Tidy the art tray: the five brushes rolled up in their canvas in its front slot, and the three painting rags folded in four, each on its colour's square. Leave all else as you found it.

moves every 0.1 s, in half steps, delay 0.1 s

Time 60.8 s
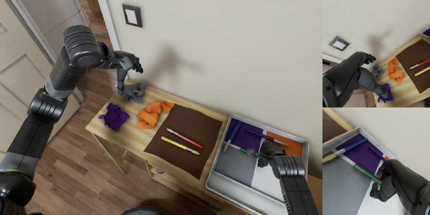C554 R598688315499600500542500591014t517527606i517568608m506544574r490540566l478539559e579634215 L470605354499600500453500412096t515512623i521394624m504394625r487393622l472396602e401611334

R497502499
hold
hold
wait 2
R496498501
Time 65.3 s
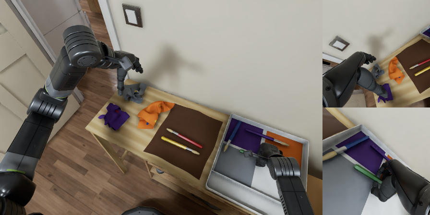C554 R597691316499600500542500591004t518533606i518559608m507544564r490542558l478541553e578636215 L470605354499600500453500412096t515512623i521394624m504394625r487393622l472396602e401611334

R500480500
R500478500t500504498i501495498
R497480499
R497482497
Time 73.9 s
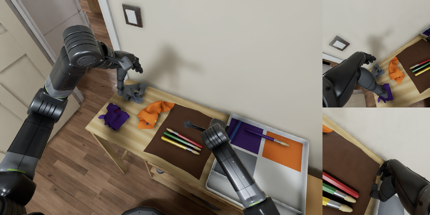C554 R550677338501600503547496588015t518526607i517568607m507544574r490540566l478539559e566639241 L469605355499600500453500412096t515512623i521394624m504394625r487393622l472396602e401611334

R579492495503500497500
R576492494504500499500
R575494496
R580494497502500499500e514482486
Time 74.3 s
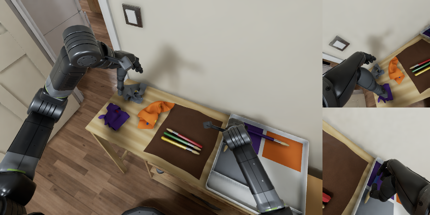C554 R567676337503600505547495588015t518526607i517568607m507544574r490540566l478539559e571636236 L469605355499600500453500412096t515512623i521394624m504394625r487393622l472396602e401611334

R580492499504500499500e514480491
R580494499
R576498498502500499500
R577500500
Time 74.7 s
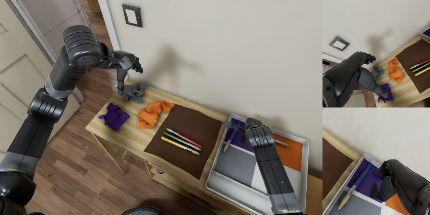C554 R585676338503600506547493588015t518526607i517568607m507544574r490540566l478539559e573633234 L469605355499600500453500412096t515512623i521394624m504394625r487393622l472396602e401611334

R577500500503500497500
R576500498
R568510499
R548528504502500499500
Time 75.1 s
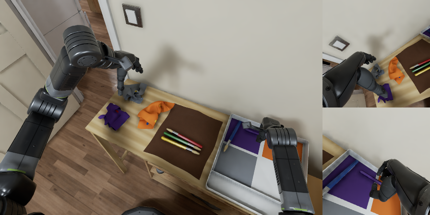C554 R602676338504600507547492588015t518526607i517568607m507544574r490540566l478539559e573631236 L469605355499600500453500412096t515512623i521394624m504394625r487393622l472396602e401611334

R527536505
R510534505
R501522504
hold
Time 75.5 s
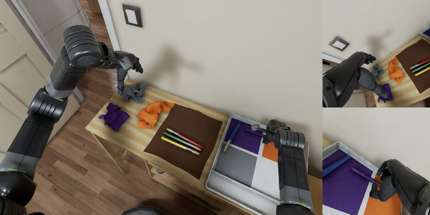C554 R610683339504600508547491588015t518526607i517568607m507544574r490540566l478539559e570632240 L470605355499600500453500412096t515512623i521394624m504394625r487393622l472396602e401611334

hold
hold
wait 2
R497498497
hold
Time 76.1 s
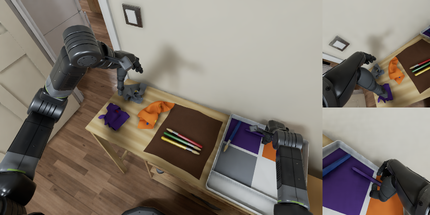C554 R609685340504600508547491588015t518526607i517568607m507544574r490540566l478539559e570632241 L469605355499600500453500412096t515512623i521394624m504394625r487393622l472396602e401611334

R497496499
R497496499
hold
hold
R499502498
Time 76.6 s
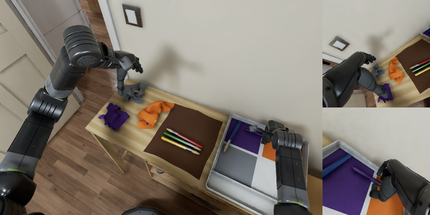C554 R609685339504600508547491588015t518526607i517568607m507544574r490540566l478539559e570632240 L469605355499600500453500412096t515512623i521394624m504394625r487393622l472396602e401611334

R499508498
R497510499
R497508497
R497508497
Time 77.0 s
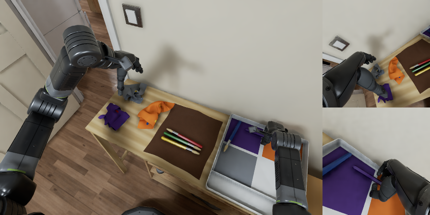C554 R609687339504600508547491588015t518526607i517568607m507544574r490540566l478539559e569633241 L469605355499600500453500412096t515512623i521394624m504394625r487393622l472396602e401611334

R497508499
R497508499
R497508499
R497508499
